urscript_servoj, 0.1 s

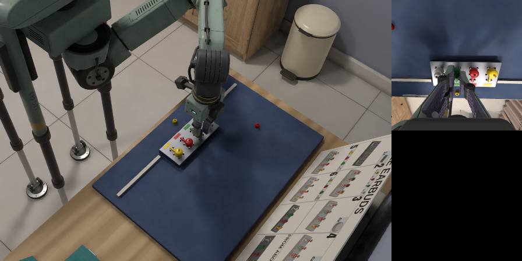R joints -71 116 66 115 -125 -101 -52, 587 33 64, -5 3 -100, -2 -100 -3, 10. Torso joints 606. Base. Camera 932 -541 1006, -30 49 -82, 78 62 8
servoj([-1.2324, 2.0184, 1.1527, 2.0156, -2.1774, -1.7680, -0.9049])
rq_move(234)
set_torso([0.606])
set_base([0.000, 0.000, 0.0000])

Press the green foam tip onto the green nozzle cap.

servoj([-1.2325, 2.0173, 1.1541, 2.0173, -2.1760, -1.7666, -0.9054])
rq_move(212)
